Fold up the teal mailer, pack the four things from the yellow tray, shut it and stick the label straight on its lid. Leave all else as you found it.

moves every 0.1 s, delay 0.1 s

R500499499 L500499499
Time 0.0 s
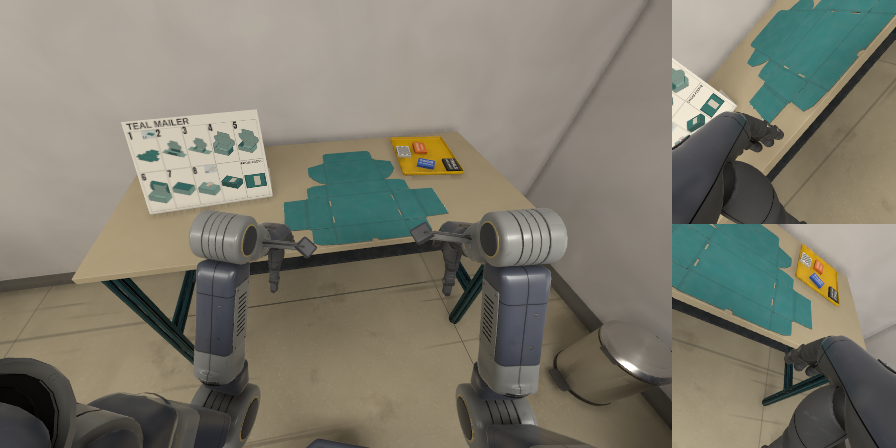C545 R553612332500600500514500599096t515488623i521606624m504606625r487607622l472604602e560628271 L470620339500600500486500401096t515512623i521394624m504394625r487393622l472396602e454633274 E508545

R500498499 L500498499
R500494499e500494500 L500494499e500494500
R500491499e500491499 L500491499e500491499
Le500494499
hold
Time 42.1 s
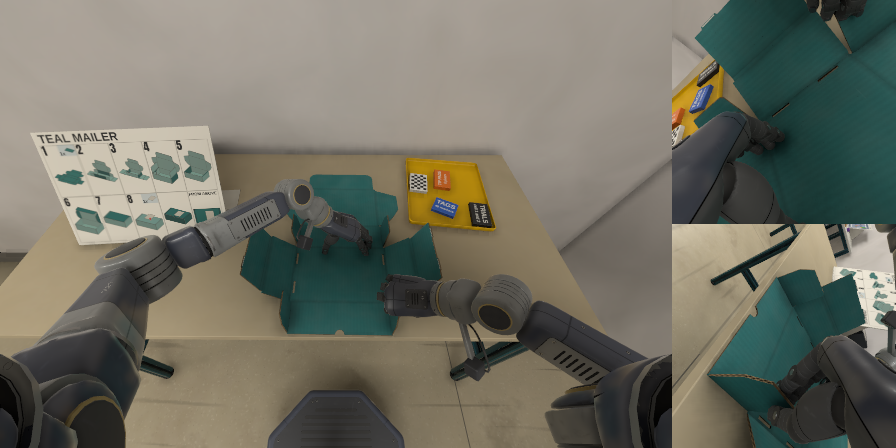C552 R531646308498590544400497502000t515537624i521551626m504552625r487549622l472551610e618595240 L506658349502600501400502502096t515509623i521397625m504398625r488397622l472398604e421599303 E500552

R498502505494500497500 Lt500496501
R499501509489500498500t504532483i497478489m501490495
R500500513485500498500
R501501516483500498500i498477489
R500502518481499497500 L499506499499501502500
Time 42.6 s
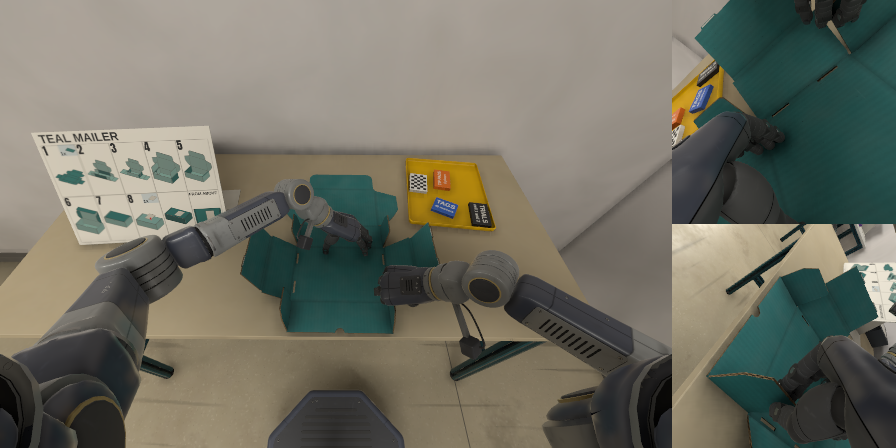C552 R530646312502597526400501502000t515540623i521551626m505552625r487547621l472549609e617595258 L506658349502600501400502502093t515506624i521398625m504398626r488397622l472398604e421599303 E500552

R499504519479498495500
R498506520480497494500 Lm500500501
R497507519483495495500
R497509516490494496500
R497510513499492497500t504531484m500488494 Lt500499500
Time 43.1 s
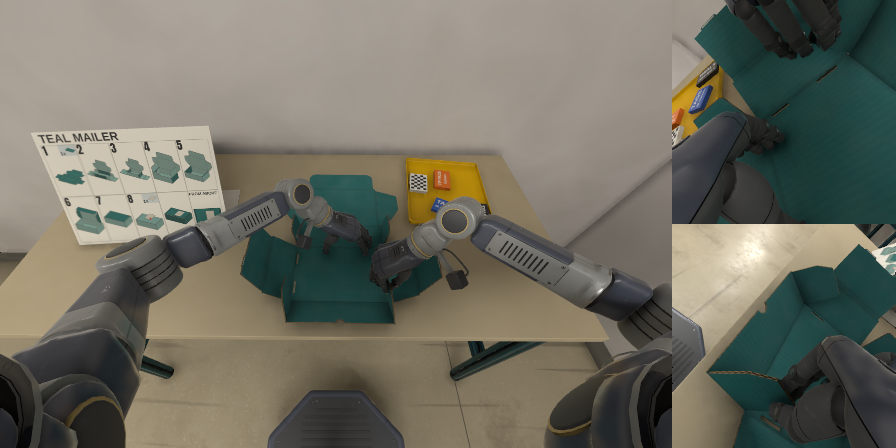C552 R529647319509599492400508494000t516540623i521551626m505553625r487547621l472549609e610591279 L506658349502600501400502502093t515506624i521398625m504397626r488397622l472398604e421599303 E500552

R498511510505491499500
R499512509507490502500
R500513508508491504500
R501514507508493505500 Lm501500500
R502514506507495506500m499487492
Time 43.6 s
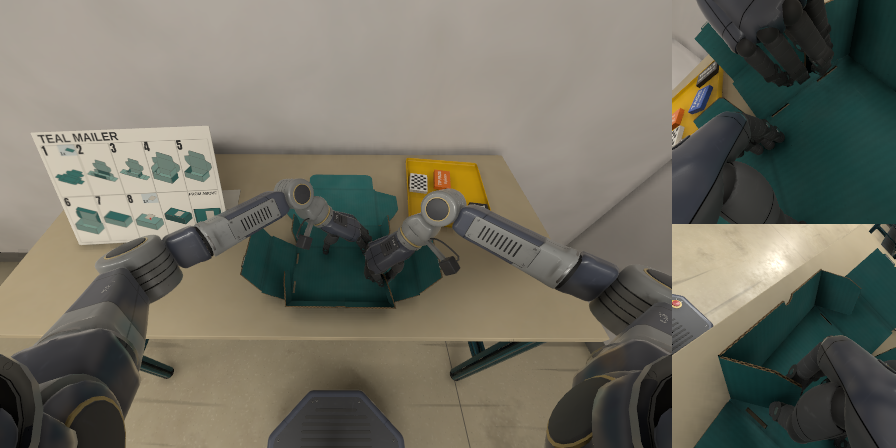C552 R527651324508600499403508479000t516541623i521552626m506553626r487547621l472549609e606593284 L506658349502600501400502502093t516506624i521398625m504397626r488397622l472398604e421599303 E500552

R502514505506496507500
Re501506493
R500500500499501498500
R499493498496503493500
R500489496497506492500 Lm500500501
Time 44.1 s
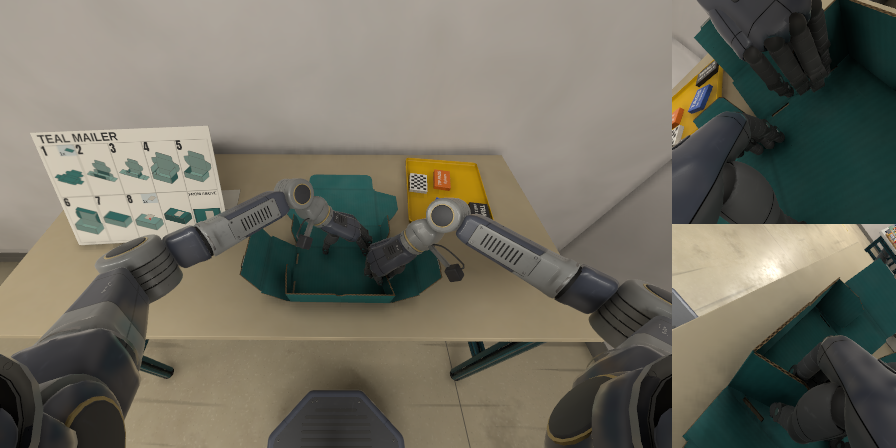C552 R527654326502600505403503474000t515540623i521551626m501552625r487547621l472549609e606596281 L506658349502600501400502502093t516506624i521398625m504397625r488397622l472398604e421599303 E500552

R501488493499510495500
R504488491500513499500 L499506498
R504490490500511501500t502520492i498486494m503493497 Lt499498500
R502494493499506501500t500504499i500498499m500499500
Rt500499499i501502500m499501500r500502500l500501500 Lm499500501
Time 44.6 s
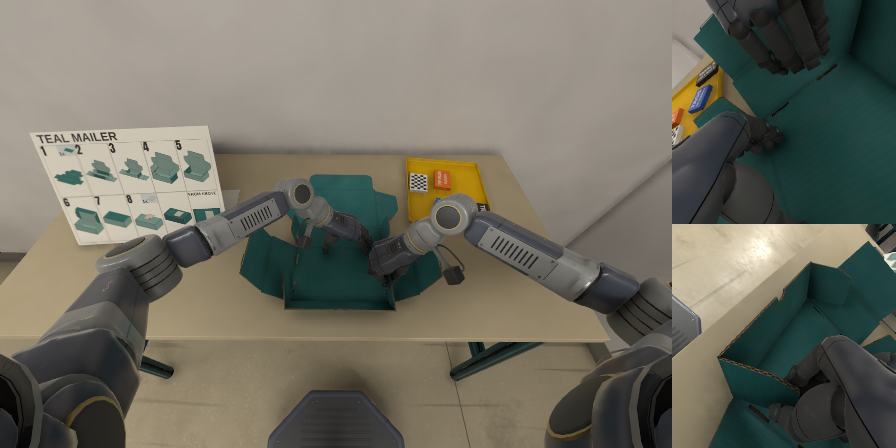C552 R529648321509600501401509491000t515539624i520551626m502551624r487546621l472549609e610592278 L506658349502600500400502502094t516506624i521398625m504398625r488397622l472398604e421599303 E500552

Rt500499499i502503500m498503500r500503500l500503500
Rt500498499i501504500m499504500r500505500l500504500
Rt500495500i500508500m499507500r500508500l500507500 Lt499499500
Rt500487501i500515501m500513501r499515501l500515500
Rt500489501i500512500m501509500r500512501l500515500
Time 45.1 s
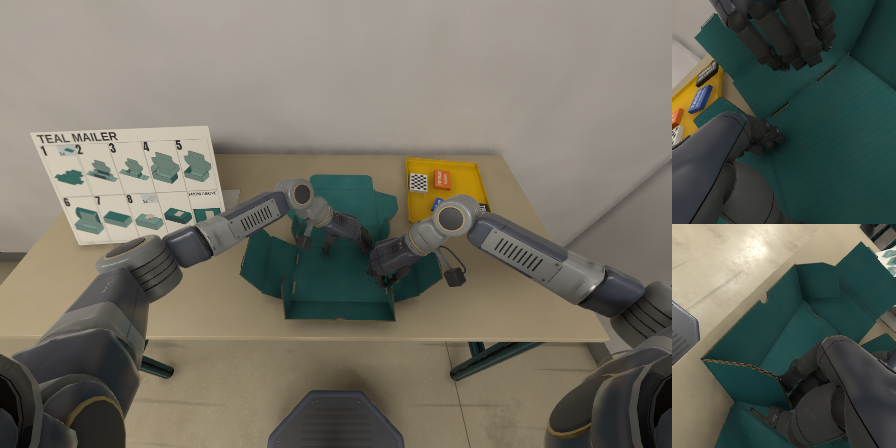C552 R529647321508600500401508493006t515535623i521556626m500556624r487552621l472554609e610592278 L506658349502600500400502502093t516506624i521398625m504397625r488397622l472398604e421599303 E500552

Rt500494500m502507500r500507500l500510500
Rt500501500i500501499m503503500r501506500l500505500
Rt500502500
Rt500501500
R500496499t500499500i500502500m501502500r500503500l500502500e502496501
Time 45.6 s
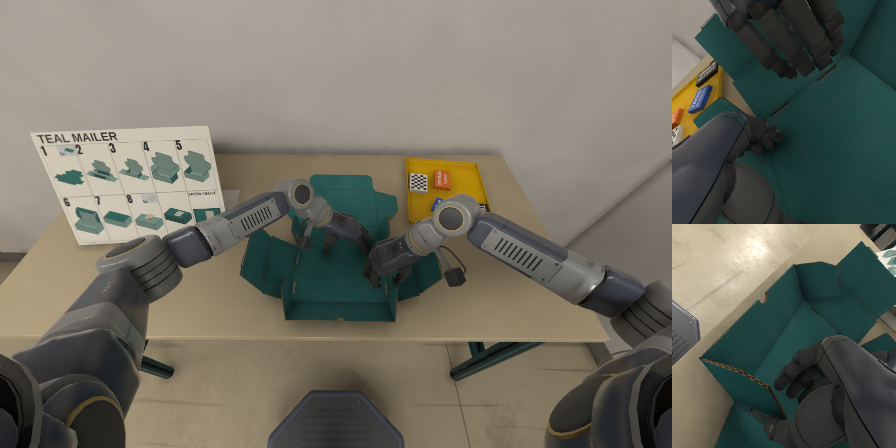C552 R529647321508600500401508493026t515526624i521567625m503567625r488566622l472569610e610592278 L506658349502600500400502502093t516506624i521398625m504397625r488397622l472398604e421599303 E500552

R500487498l500502500e503491502
R498477497501501501500t500493500i500507500m500507500r500507500l500507500e504489502 L499503499t498498500
R495469496502501501500t500492500i500508500m500507500r500508500l500508500 L499495499
R489467495504502502500t500494500i500506500r500506500 L497482499t499496501i500506500m500505500r500504500l501502501
R482473495506503503500t500489500i500511500m500510500r500511500l500511500 L492464501t501498501m500504500
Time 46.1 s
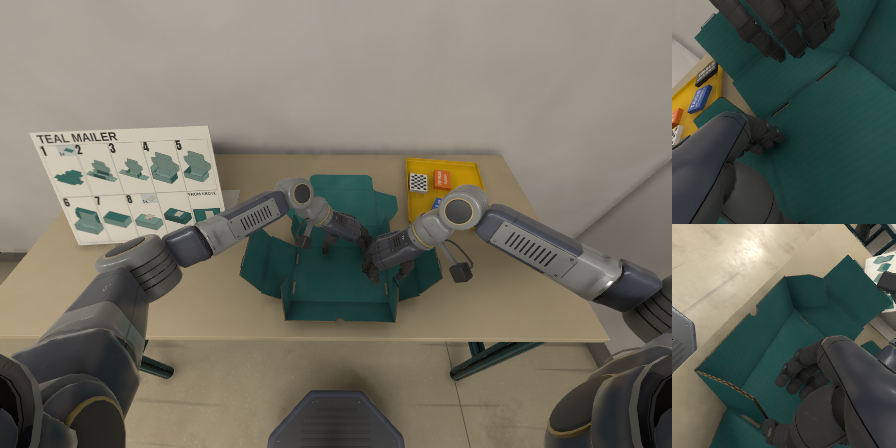C552 R527636320507600502400507494040t515519624i521575625m504575625r488575622l472577610e612587278 L505656348501600500400501502091t514504624i521398625m504398626r488397622l472398604e420597303 E500552

R477482496507503503500t500495500i500505500m500505500r500505500l500505500 L485452503t501493501i500511500m500509500r500510500l501507504e485477506
R473488496508504503500t500488500i500511500m500511500r500511500l501507500 L479448504t501495500i500505500m500512500r500511500l500508504e483474505
R467497498507504504500t500496500i500503500m500504500r500503500l501503499 L472451509497500499500t500490500i500510500m500511500r500511500l500509504e486476504
R459515502505502503500t500489500i500510500m500511500r500510500l501507498 L464460518492500498500t500490500i500512500m500512500r500511500l500511502
R459530504504501502500t500484500i500515500m500516500r500513500l500512495 L457472525488500497500t500489500i500512500m500512500r500512500l500511501
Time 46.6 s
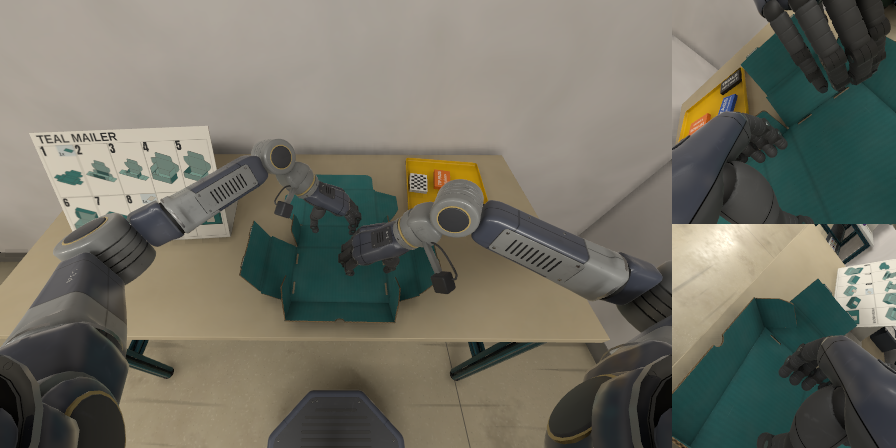C552 R514629319502599514400502501062t515508624i521586625m504586625r488586622l473587610e609587283 L496633351501600499400501502071t515496625i521410625m504411626r488411622l472407608e412587305 E500552

R469538503t500484500i500515500m500515500r500513500l499514495e477519513 L455484528486501496500t500490500i500512500m500512500r500512500l500512500
R480540502m500509500r500510500 L458495525486501496500t500491500i500511500m500512500r500512500l500511500
R491535500 L467513512490501497500t500491500i500505500m500506500r500505500l500505500
R499526498 L477528499495500498500t500496500i500502500m500502500r500504500l500505500
R501514498 L486531493498500500500t501492498i500506499m500504499r500502500
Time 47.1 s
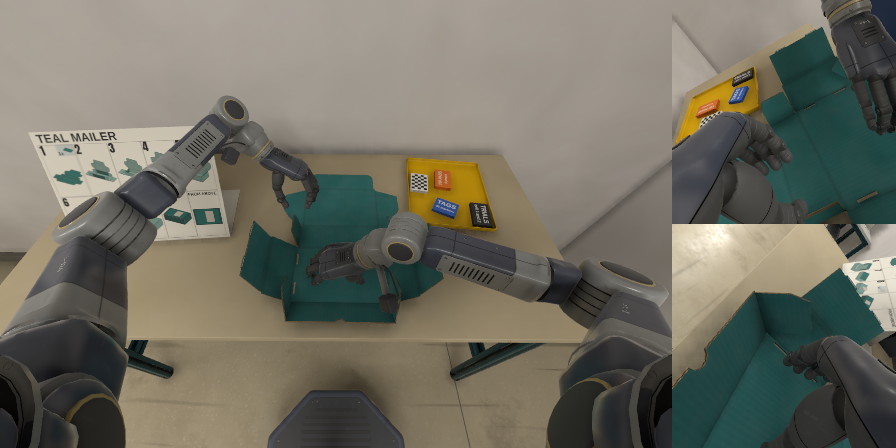C552 R500648320500599517400500502096t515492624i521602625m504602625r488602622l472602604e599597288 L474627363508597476400509502037t515481625i521428625m504429626r488428622l473425609e416582308 E500552

L492524492t500497500i500503500m500502500e499508496
L497513494t500491498i500504499m500504499
Lt501482495i500508498m500505498
Lt500502500i500499500m500499500
hold
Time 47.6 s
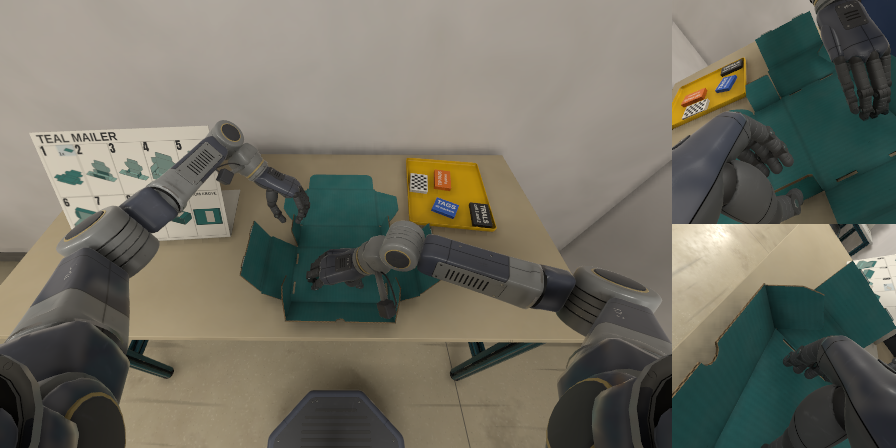C552 R500652321500598517400500502096t515491624i521602625m504602625r488603622l472602604e598599287 L470638361508596474400509502019t515468622i521435624m504433624r488430622l472428609e415587306 E500552

Lt499511503
hold
hold
R501499499
L501500498
hold
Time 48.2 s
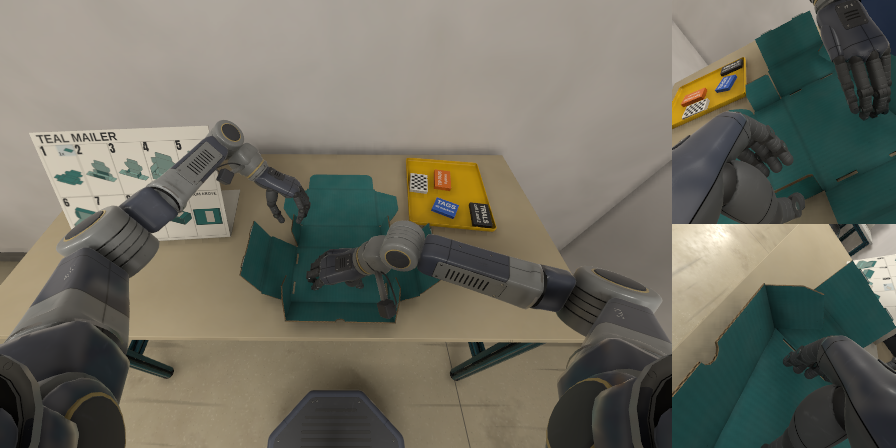C552 R500652321500598517400500502096t515491624i521602625m504602625r488603622l472602604e598599287 L470638361508596474400509502030t515476624i521431625m504431625r488430622l472428609e415587306 E500552

hold
R500500498
R500503498 L500503497
R500506499 L501508496
R501508499 L501513495500500499500
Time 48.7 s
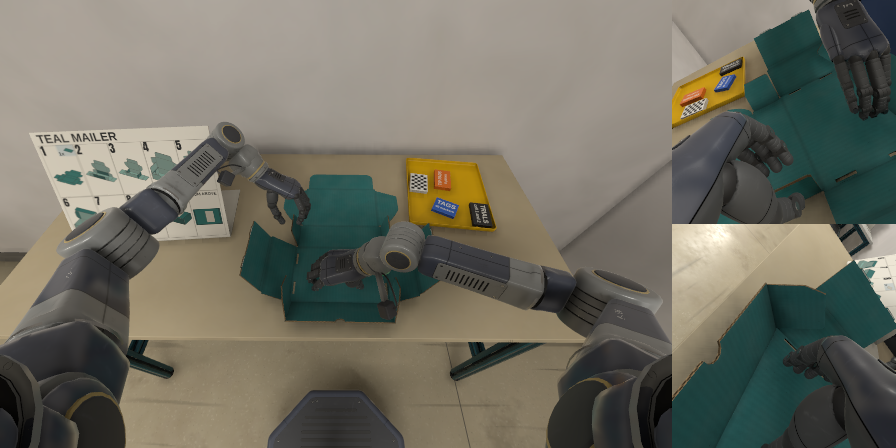C552 R500653320500598517400500502096t515491624i521602625m504602625r488603622l472602604e598599287 L470639360508596474400509502030t515476624i521431625m504431625r488430622l472428609e415587306 E500552

R501510499 L502515494
R501511499 L502514495
R501511499 L502510496500500501500t500495500i500503500m500504500r500505500l500504500
R500509499 L504505497500500505500t500494500m500505500l500505500
R500506498 L507501498501500509500t500494500i500503500m500505500r500506500l500505500
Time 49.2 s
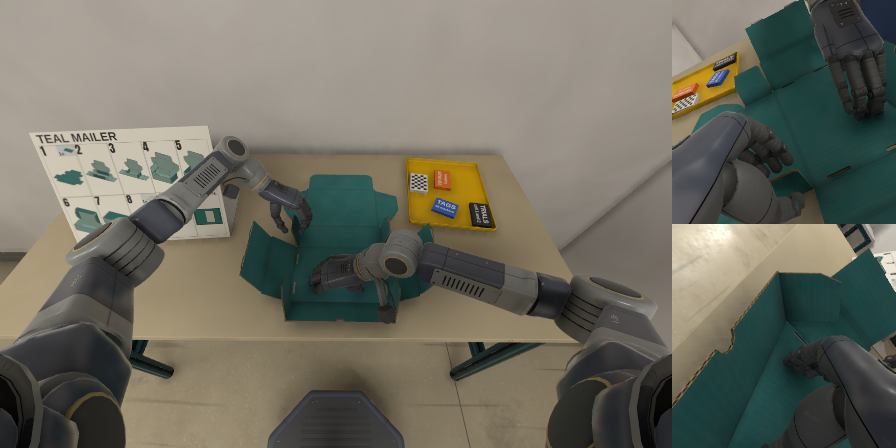C552 R500658321500598518400499502096t515491624i521602625m504602625r488603622l472602604e598602285 L471646358507596474400508502026t515473624i521433625m504433625r488433622l472430609e416591304 E500552

R501506498 L505499499501500507500t500495500i500503500m500505500r500506500l500505500
Lt500496500i500503500m500505500r500506500l500505500
Lt500496500i500504500m500505500r500506500l500505500
Rt502501501m501501501 Lt500496500i500504500m500505500r500506500l500505500
Ri501501500 Lt500496500i500504500m500505500r500506500l500505500
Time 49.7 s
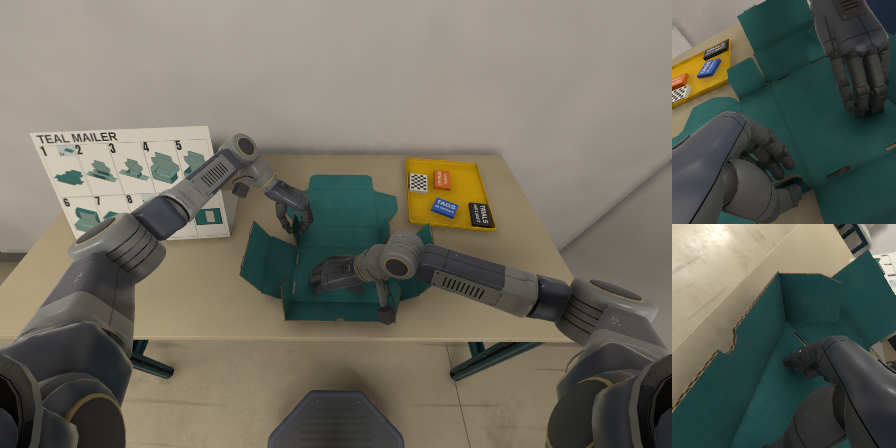C552 R500658321499598518400498502096t514491624i520602625m503602625r488603622l472602604e598602284 L472646358500597475400500502012t515466624i521438625m504441625r488442622l472438609e417590306 E500552

Lt500495500i500504500m500505500r500506500l500505500
Rm501502500 Lt500495500i500504500m500505500l500505500
Ri501501499 Lt500497500i500504500m500505500l500505500
Lt500500499i500504500r500501499
Rm501502500 Li500504500m500501499
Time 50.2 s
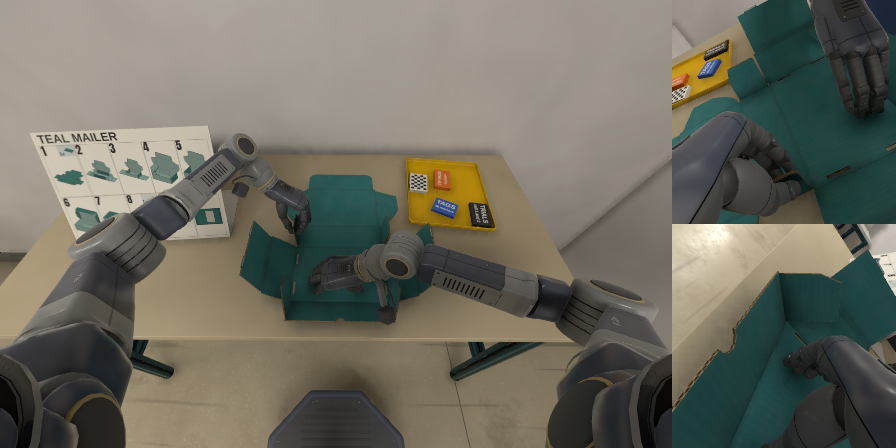C552 R500658321499598518400498502096t514491624i521601626m504602625r488603622l472602604e598602284 L472646358500597475400500502002t515463625i521444625m504447626r487447622l472446609e416590306 E500552

Rt502502500i502502499 Li500504500
Rt502502501 L500500499t500492498i500502499m500503499l501504500
Rm501503501 L500501497503499501500t502479492i500508496m501507497r500502499
Rt503503501i501503498 L500502494506499501500t504468485i499514493m501510495r501504498e487502492
Ri501503498m501503500 L499501490511500500500t505465482i499515492m501511494r501505498l501503499e478505485
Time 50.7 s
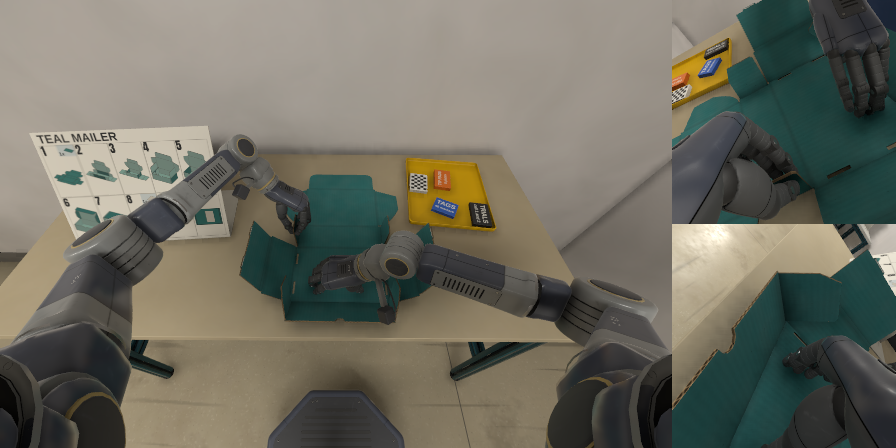C552 R500658321499598518400498502095t515491624i521601626m504602626r488603622l472602604e598602284 L472647358499598479400499502000t515461624i521449624m504448625r487448621l472449610e413590304 E500552

Ri501504498 L500500487515500500500
Ri501505498 L500501484520499501500
Ri501506497m500503500 L500502482523499502500l503503499
Ri501506497 L502503480525498504500e474512466
R500506499t502503500i501507496 L504505480525496505500
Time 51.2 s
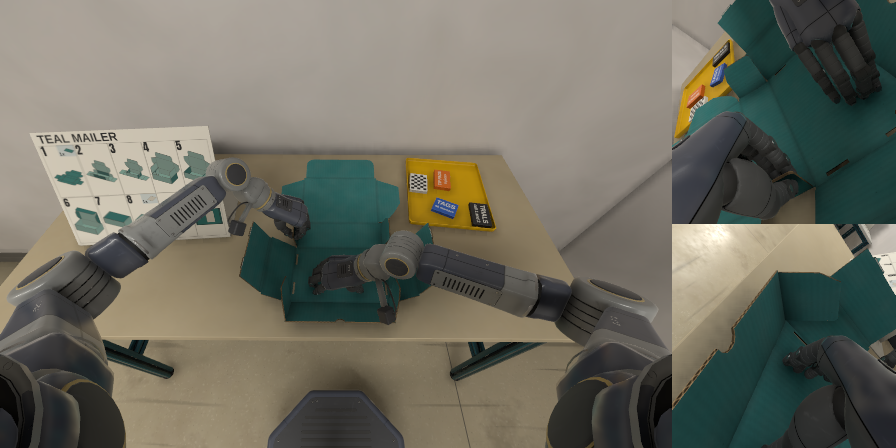C552 R500658321499598518400499502096t515491624i522602625m505602625r488603622l472602604e598602285 L472646353496599514400496501000t514461624i519449624m503448625r488448622l471449610e401595292 E500552

Ri500507496 L505507481521495505500
Ri500507496 L505508483515494504500
Rt503504501i500507497 L505509485505492502500
Ri500506497m499503501 L504510487496491500500
Ri500506497m499502501 L503512489492490498500
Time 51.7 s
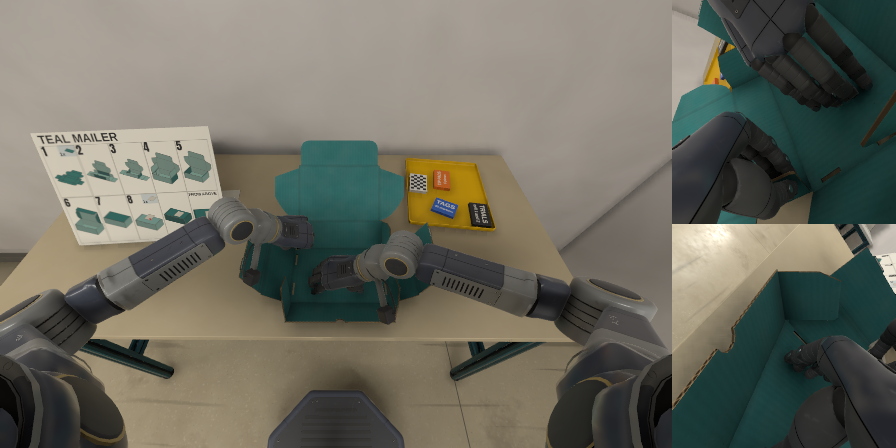C552 R500659321499598518400499502096t515491623i521606624m505604625r488603622l472602604e598602285 L475648346486591539401490488000t513461624i519449623m503449625r488448621l472449610e394601279 E500552

Ri500505497 L503514490491489496500t508466483i501513494l500504498
Ri500500499m499500501 L501516491491491495500
Rt503504501i500496502m499499501 L498517493491493493500
L496518494492494491500
Ri500497501m499498501 L495517496493496491500t509467482m501510495l499503499
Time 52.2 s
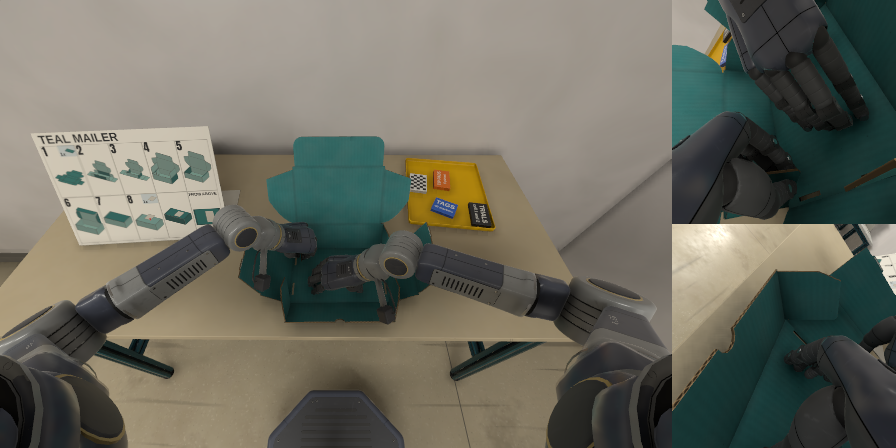C552 R500659321499598518400499502096t515491623i521605624m504605625r488603622l472602604e597602286 L476653342490596526403496476000t513460624i521448624m503449625r488448621l473449609e396606277 E500552

Ri500497501 L495513498495497494500
Ri500496501 L496509500
Rt504504501m500497500 Lt509468483i499516492l499503499
hold
Ri500497501
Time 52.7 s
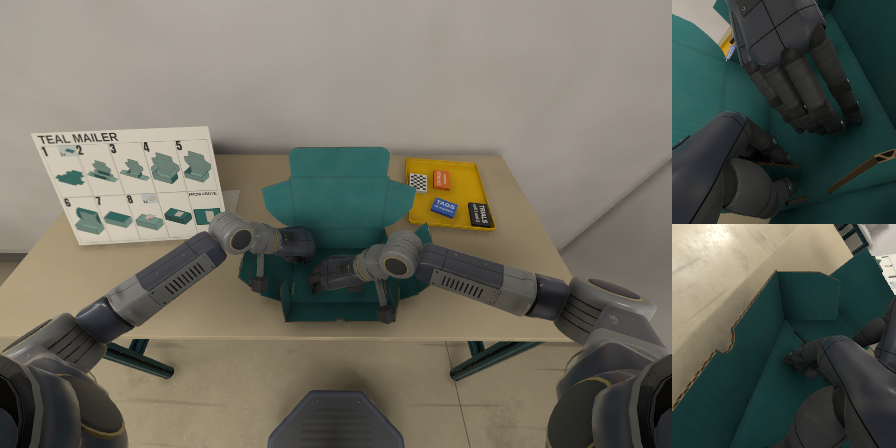C552 R500659321499598518400499501096t515491623i521603625m504604625r488603622l472602604e597602286 L477655341496598522404502474000t514459623i520447625m502448625r488449621l472450609e396608273 E500552

R502504500
R505497500i500496501m500497501
R508486499e507490502 Lt508469484i501518492m503511495
R510471498t500500501m500499500 Le498499499
R512460497500501500500t498503501i500496500m500496500r500496499l500498501 Li501519491l499500500
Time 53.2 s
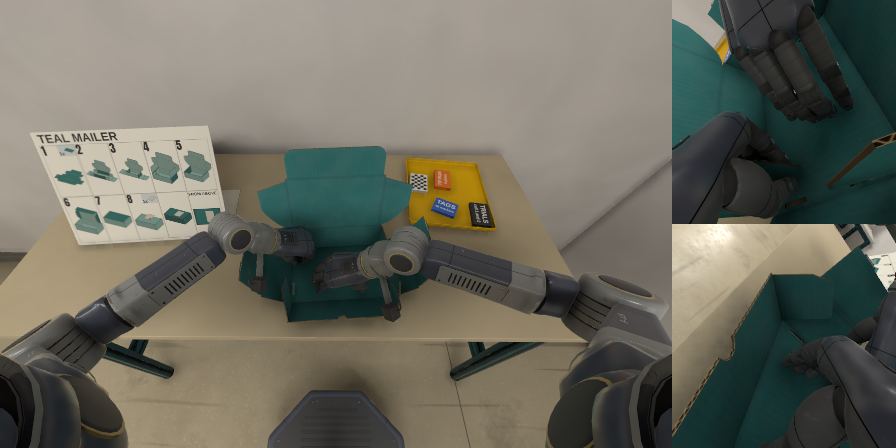C552 R503654321500598517400500502091t518495624i521599626m504601626r488603622l472602604e600600285 L476656341496598521404502473000t515458623i518446625m504448625r488450621l472452609e397608272 E500552

R512450495500502500500t497503500i500497499
R514446493500503500500t498509500i500493500m500491500r500492500l501494503
R522450491500504500500t499503500i500501500m500500499r500494500l501494503 Lr500502499l502500500
R532461488499505501500t500509501i500495501m500498500r500493500l500493503e526480476
R541478486499506501500t500502500i500496500m500496500l500499501e529488460
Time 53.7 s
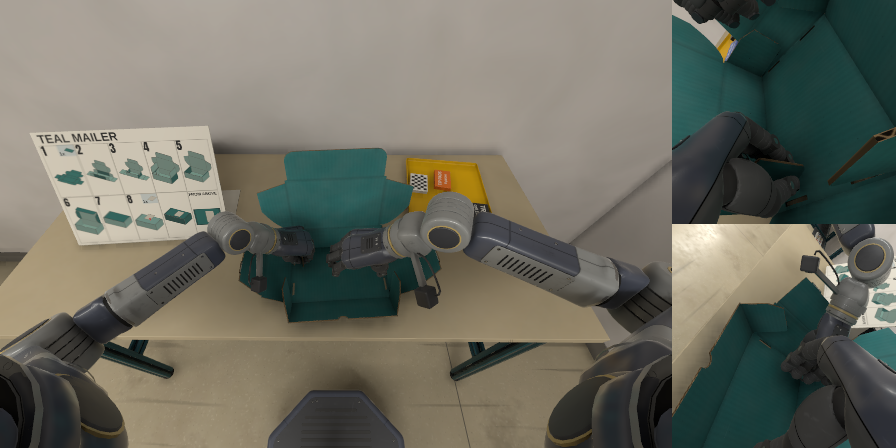C552 R515626316500598518400499508078t515502625i521594626m504596625r488593621l472594607e612587279 L476656341496598521404502473000t517459623i522446625m505448625r488450621l472451609e396608272 E500552

R543492486500506501500t500508499i500491499m500488500r500490500l500493502e525497450
R537498488500505501500t500506499i500492499m500488500r500488500l500490502e518500452 Lt504470485
R527501491499504500500t500508500i500490500m500488500r500488500l500487501
R514501495499502500500t500510500i500488500m500488500r500488500
Rt500510500i500488500m500489500r500495500
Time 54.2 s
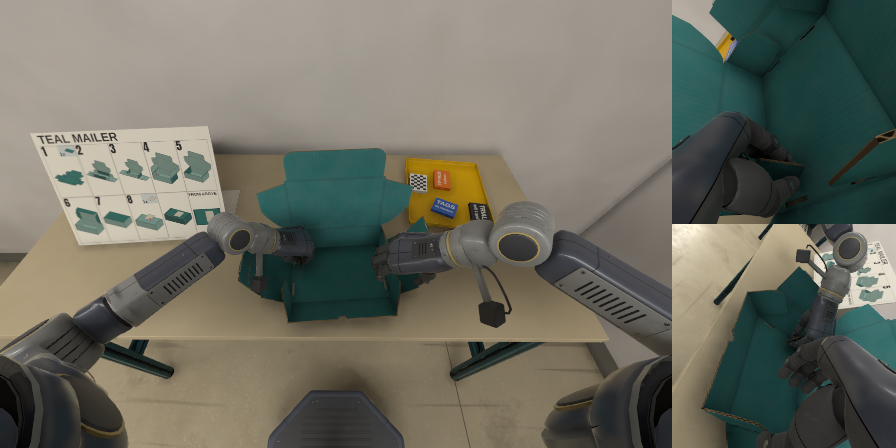C552 R532624312500598517401497517054t515511625i521581626m504580626r488579621l473580611e620586259 L476656341496598521404502472000t517459623i522446625m505448625r488450621l473451609e396608273 E500552

Rt500509500i500495500m500494500r500495500
Rt500503500i500497500m500497500l500496500
Rl500495500
Rt500504499i500496499m500498499
Rt508508499i500503500m500501500
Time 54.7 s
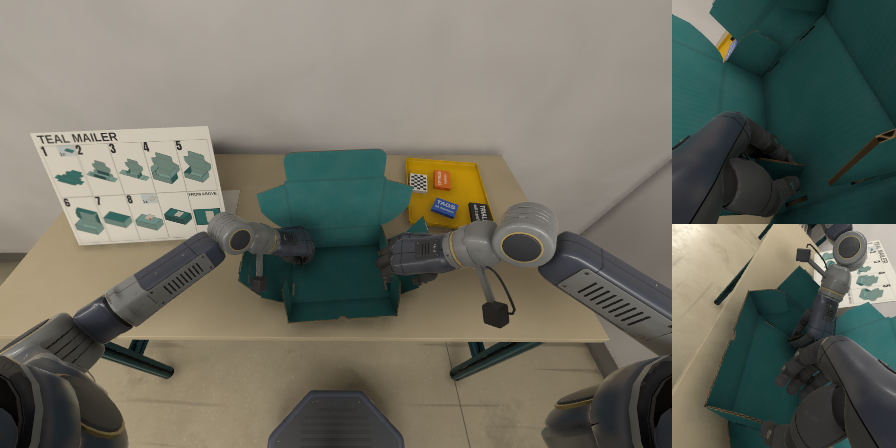C552 R532624311500599517401497517035t515521625i521571625m504571625r488572621l473574609e621586258 L476656341496598521404502473000t517459624i522446625m505449625r488450621l473451609e396608273 E500552

Rt533523495i502527499m500515502r499508502l499501500
Rt548540482i504553489m500545501r498522502l497509499
Rt542554466i505558478m500564489r496553491l492529492
Rt512559456i504543475m501558479r496556481l490541482
Rt490543467i502521483m501537477r497541480l492533482
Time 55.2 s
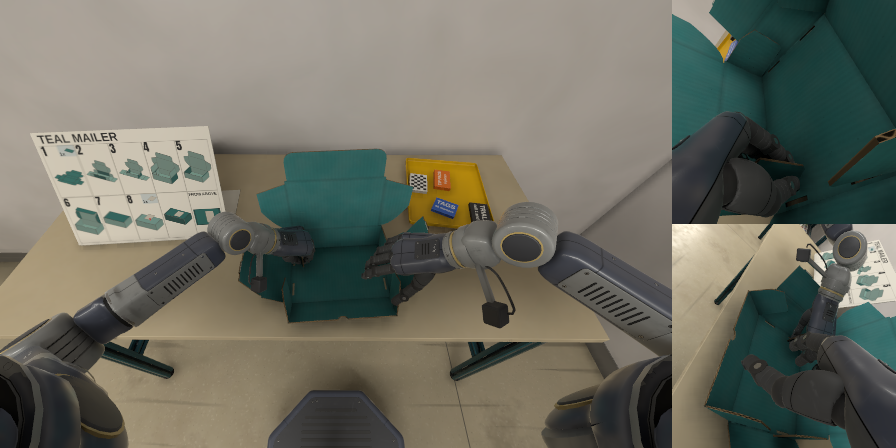C552 R532624311500599517401497517043t570570600i525629611m504627622r484612620l467594606e621586258 L476656341496598521404502472000t517459624i522446625m505449625r488450621l473451609e396608273 E500552

Rt491520483l496518486
Rt494506497i500490508m500502498l498508492 Lt503471484
Rt497495507i498446518m500471518r501485510l499500499
Rt495482518i495411492m500415514r504439517l504470516
Rt485471522i495419454m501396471r507404486l513428506
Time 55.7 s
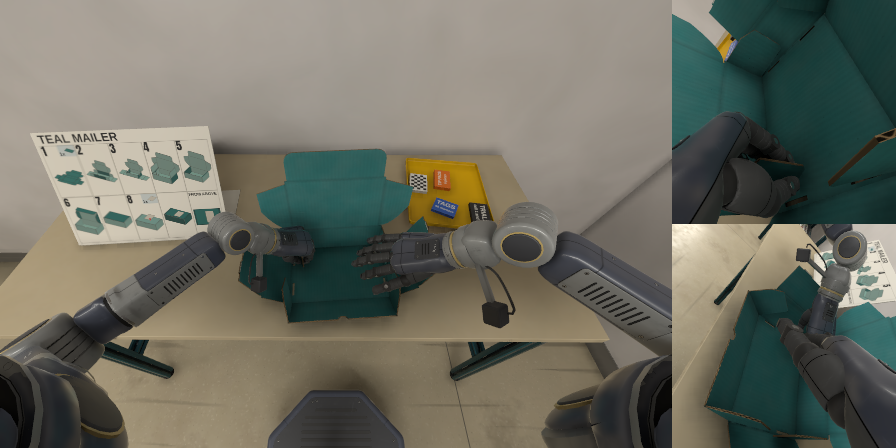C552 R532624311500599517401497517005t558598581i525604621m505632618r483629611l461619590e621586258 L476656341496598521404502473000t517459623i522446625m505449625r488450621l473451609e396608273 E500552

Rt479471520i498460444m501428443r506420445l517423471
Rt481484508m501474451l509451453
Rt490492502m500497481l506487465
Rt496496501m500500493l503500488
Rt499497500m500501495r500501495l501501495
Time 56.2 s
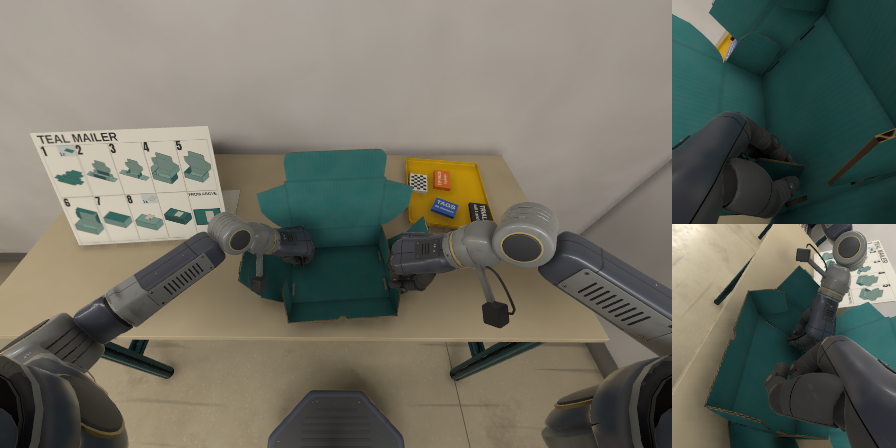C552 R532624311500599517401497517000t535568601i521542564m505539568r490536563l477536559e621586258 L476656341496598521404502473000t517459623i522446625m505449625r488450621l473451609e396608273 E500552

R502510502500500501500t500498501l501501496 Lt502471485i497520490
R507524506499499503500t501499499r500501497
R509532508498498503500t499500500
R508535509498498503500t499500500
R505529507499498502500t499500500
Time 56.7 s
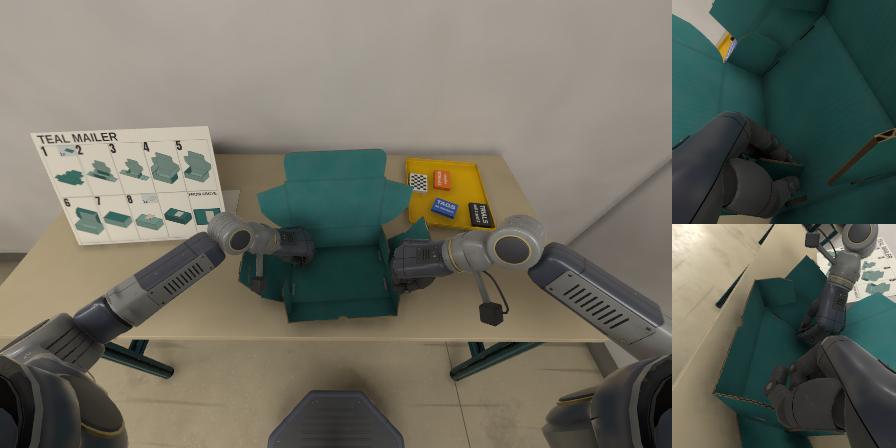C552 R535635315496599515401494515000t535565602i521542564m505541564r490537559l478537555e619591254 L476656341496598521404502472000t517459623i523446625m505449625r488450621l473451609e396608273 E500552

R501519504500499501500e498506499
R500510505499500500500
R499504507497500500500
R499502512493500499500
R498503517488500499500
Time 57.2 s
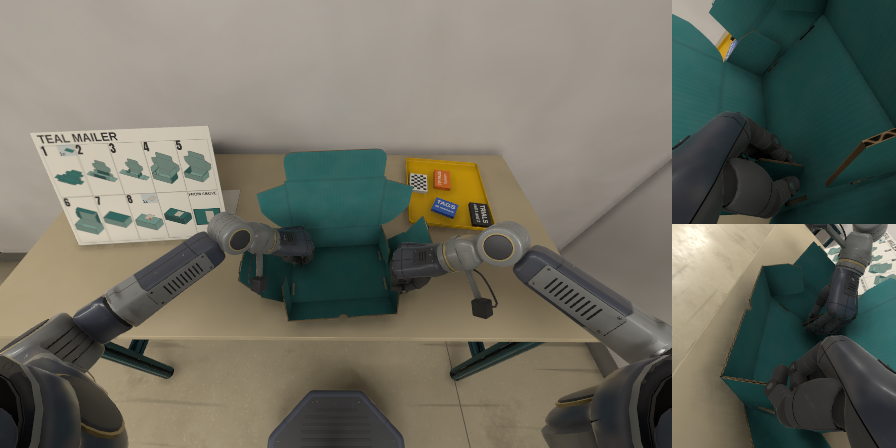C552 R535643318494599510401492514000t535566601i521542564m505541564r490537559l478537554e617595255 L476656341496598521404502472000t517459623i523446625m505449625r488450621l473451609e396608273 E500552

R497504520487501499500
R497505520488501499500
R498507519489500499500t499498503
R498509518490500499500
R497511517490500498500t498497504
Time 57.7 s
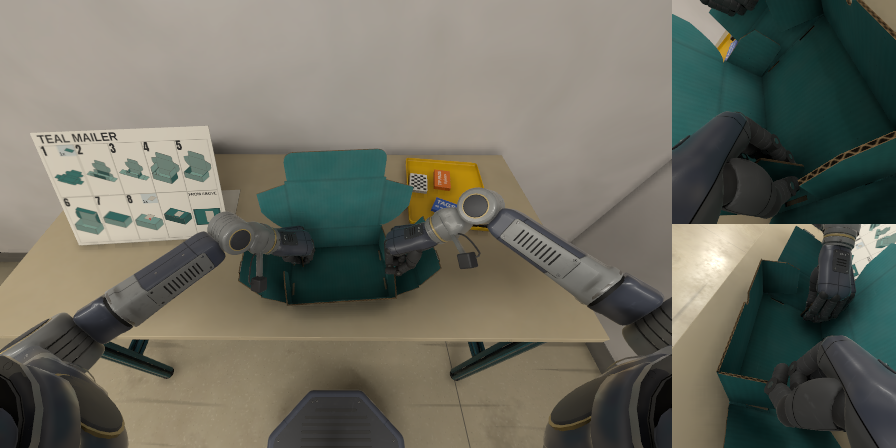C552 R534644328495599487401497516000t535567600i521542564m505541564r490537559l478537554e612593273 L476656341496598521404502472000t517459623i523446625m505449625r488450621l473451609e396608273 E500552

R497512516490500498500
R498511512491500499500
R500507506493500499500t498497504e491497514 Lt502471486i497521489m500511494
R500505501
R501507500499500499500
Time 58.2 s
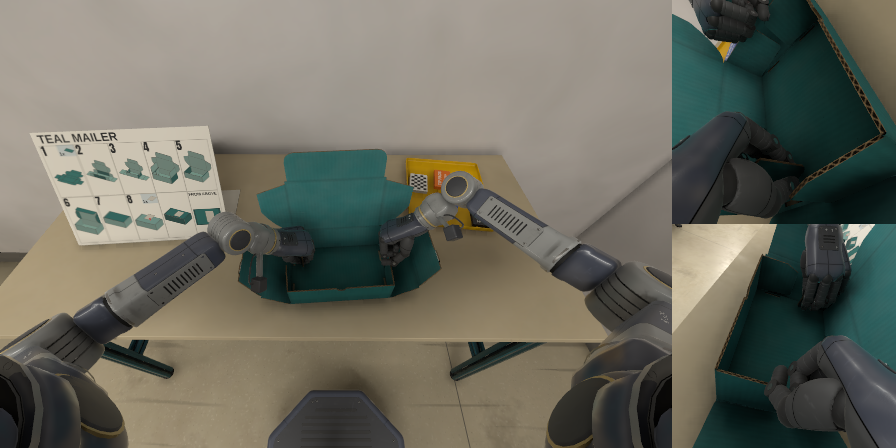C552 R533648334496596471401501516000t534565602i521542564m505541564r490537558l479537554e605592285 L476656341496598521404502473000t517459623i521446625m506449625r488450621l473451609e396608272 E500552

L499501498
R500507499t499498502 L500499499t502474487i499519491
Rl499501501 L500499499t501487495i500509496m499505497r500501500
Rr500501501 Lt500501500i499500500m500499500r500499500
L500499499t500501500i498498500m500498500r500498500l500498500
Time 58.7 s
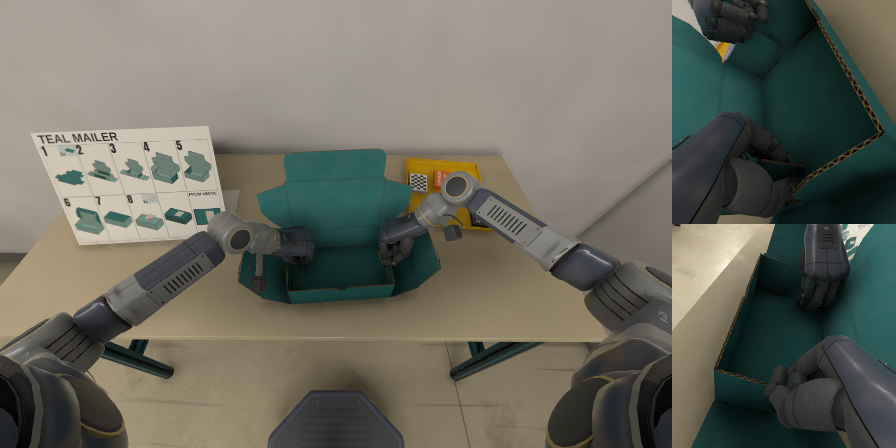C552 R533648335496596472401500516000t534565602i521542564m505541564r490537558l478537554e605592285 L476656341496598521404502473000t517460624i521446625m506448625r488450621l473451609e396608273 E500552

Rl500501502 Lt500502500i499497500m501497500r500497500l499496500
Lt500503500i500496500m501496500r500496500l499495500
Lt499509500i500490500m500488501r500489500l499486501
Rr500500501 Lt499511500i501490500m500488500r500491500l500484501
Rt499498501 Lm498492499r500490501
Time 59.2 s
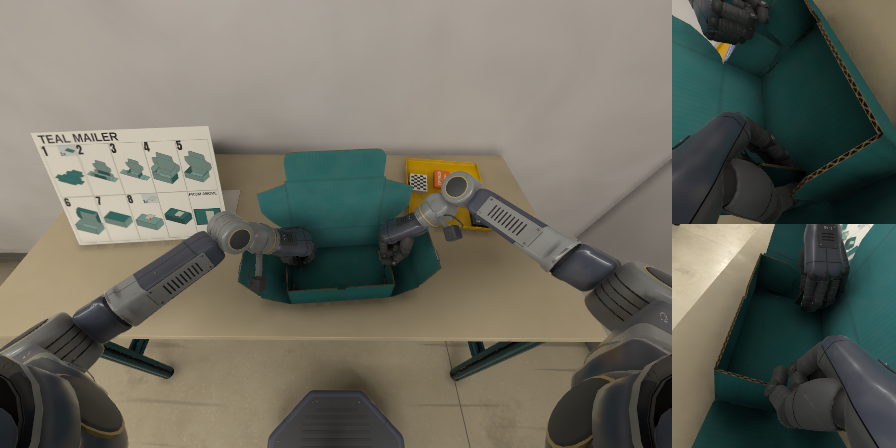C552 R533648335496596473401500516000t534565602i521542564m505541564r490538558l478538554e605592286 L476656341496598520404502473014t516467624i520438625m507439626r488441621l472440609e396608273 E500552

Lm498496499r500493501l501493500
hold
Li500499500m499499500
Rt500499502 Lr500499500
Rl501500502 L500494500
L499484499
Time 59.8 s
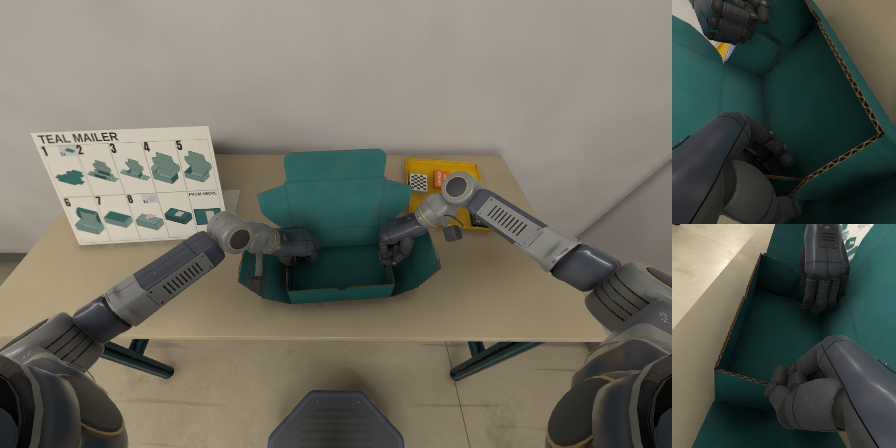C552 R533648335496596473401500516000t534565602i521542564m505541564r490538558l478538554e605592285 L476656341496598520404502472026t515474624i521433625m504433625r488433622l473430610e396608273 E500552

Rr500500501 L498474498
L497467498
L496460498e489482508
Rr500500501l499500501 L494454497t500502500i500498500m500497500r500497500l500497500e488478509
L488452494500500498500e487481501
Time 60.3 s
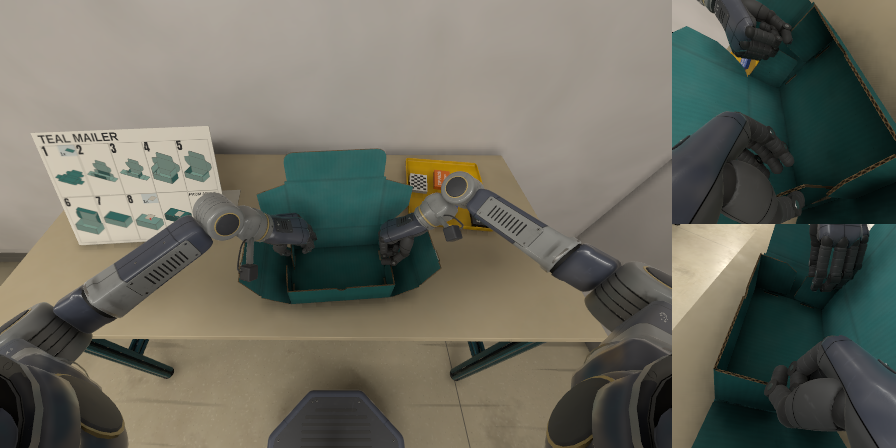C552 R533648335496596473401500516000t534565602i521542564m505541564r490538559l479537555e605592285 L474640340496598521404502472026t515474624i521433625m504433625r488432622l473430610e393602276 E500552

L480453492500500495500r500498500e485486489
Rl500501501 L465470489499498487500e485505461
L449492486499496479500
L440507484500496474500
L439513485501496473500
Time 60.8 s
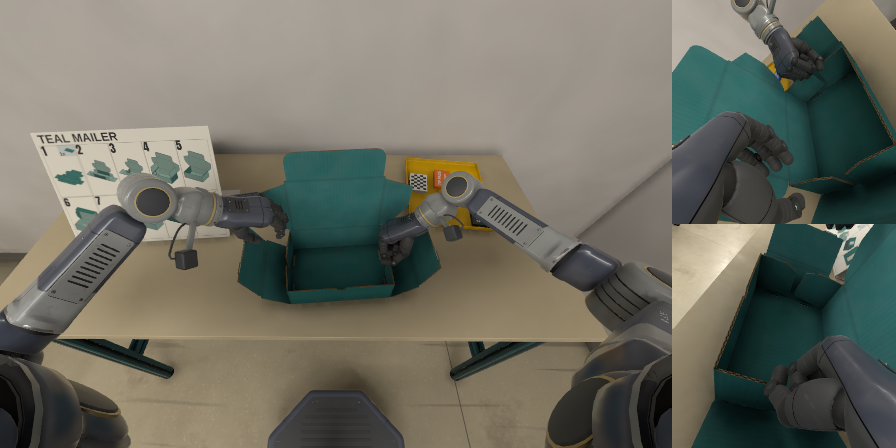C552 R533648335496596473401500516000t535565602i521542564m505541564r490538559l478537555e605592285 L459621334514597520407520469031t515476624i521431625m504430625r488430622l473428610e386602259 E500552

L447514487501496476500
Rt499498502 L459512489500497481500e518515474
L475508494499498489500e508506488
L490504498499499496500e502502496
L499502500
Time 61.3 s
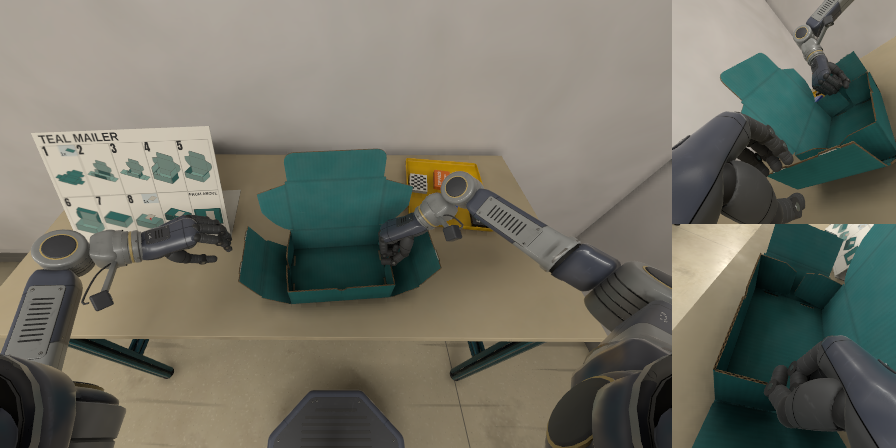C552 R533648335496596473401500516000t535565602i521542564m505541564r490538559l478538555e605592286 L435626328549584524424554465031t515476624i521431625m504430625r488430622l473428610e396615237 E500552

hold
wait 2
Rl500501500
L501501501
L501502502
Rl500500501 L500501501
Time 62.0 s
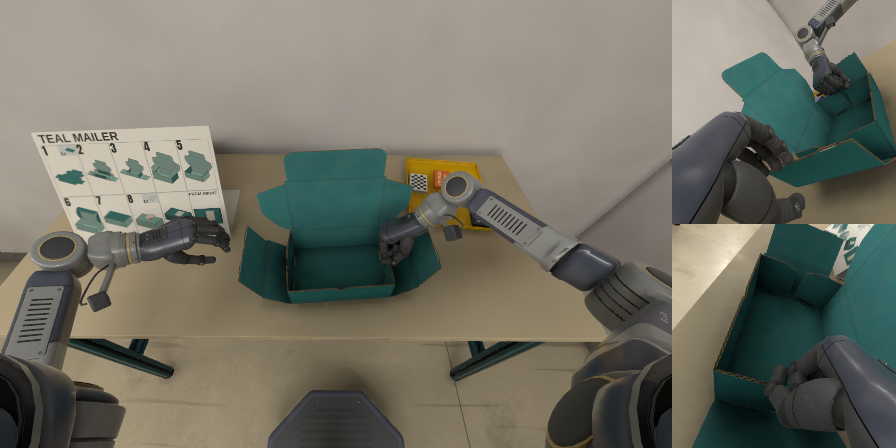C552 R533648335496596473401500516000t535565602i521542564m505541564r490538559l478538554e605592286 L435627328549584524424555464031t515476624i521431625m504430625r488430622l473428610e396615237 E500552

hold
hold
Rl500500501 L501510500501500497500
L501521500503501494500
L501530500504501492500
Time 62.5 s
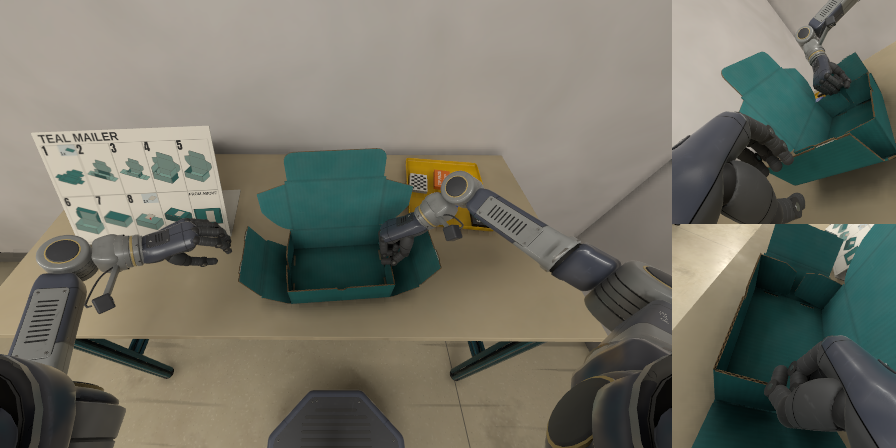C552 R533648335496596473401500516000t534565602i521542564m505541564r490538559l478538554e605592286 L435630329552582524426558465031t515476624i521431625m504430625r488430622l473428610e397617237 E500552

Rl500500501 L501535500504502491500e516512501
L504535502504504490500e510508510
L508533505504507489500t500503500i500496500m500497500r500497500l500497500e505505520
Rr501500500 L512528508504511489500
L515521510504515490500
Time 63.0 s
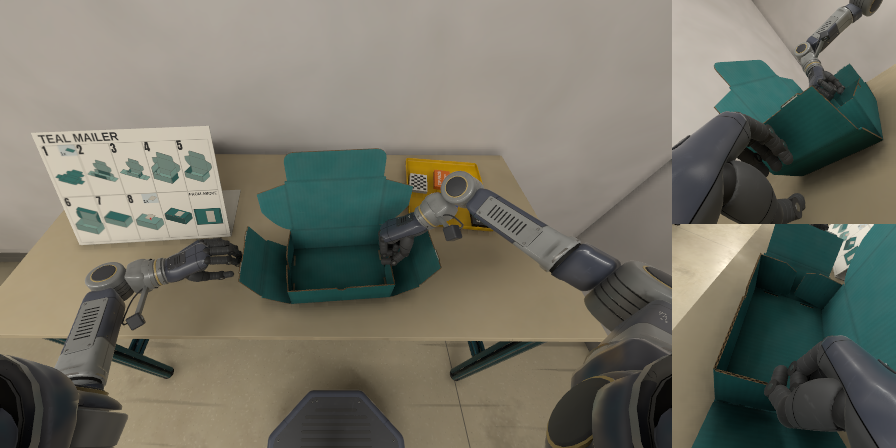C552 R533648335496596473401500516000t534565602i521542564m505541564r490538559l478538555e605592286 L438648330569568525437574477034t515477624i521429625m504428625r488428622l473426610e405623241 E500552

L517506511503518491500
L518492511501519493500t500503500i500498500m500498500r500498500l500498500
Rr499500501 L522484508501512494500
L526482504501504494500e505502506
Rt498499502 L528485502500501494500e507506498
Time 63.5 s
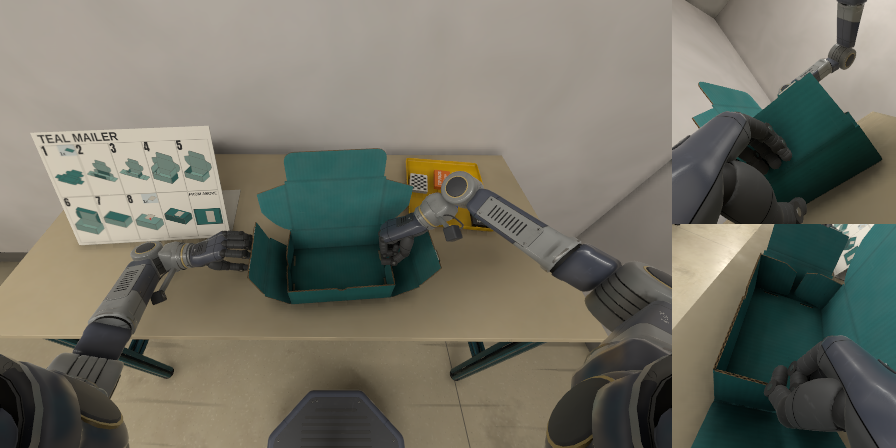C552 R533648335496596473401500516000t534565602i521542564m505541564r490537558l478537554e605592285 L450646334584554506446584497040t515481624i521425625m504426625r487425622l473423610e403618263 E500552

L528489502500500494500e509507498
Rr500501501 L528493502500499495500e510507498
Rt499499502 L527496501500499497500t500502500i500497500m500498500r500498500l500498500
L524498501500500500500
L520498501500500504500i500496500
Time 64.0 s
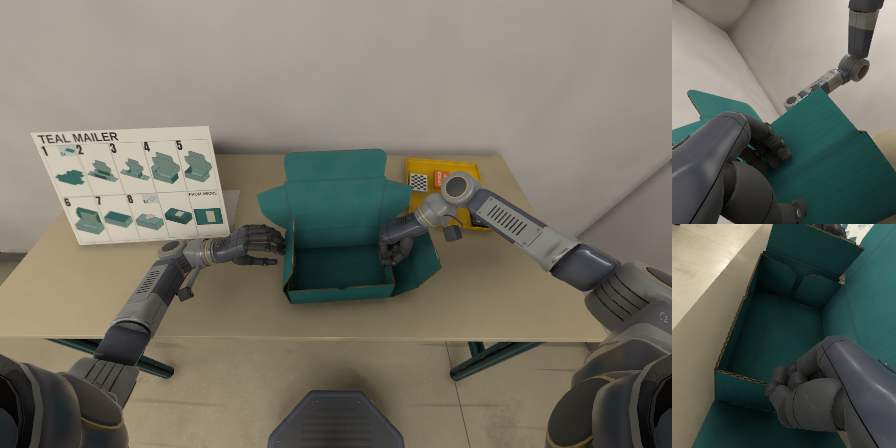C552 R533648335496596473401500516000t534565602i521542564m505541564r490538558l478537555e605592285 L465641335588548506452588497043t515482624i521425625m504424625r487424622l473422610e408622262 E500552

L516498501499500513500i500497501
L514500501498500522500t500503501i500497501m500496501r500497500l500497500e486492497
L512503501498500527500t500503500i500499500m500495501e481487501
Rt500498501 L510505500499500529500t500499500m500498501r500501500l500502499e479483507
L509507500502503533500t501493499i500503499m500503500r500506500l500506499e477475517
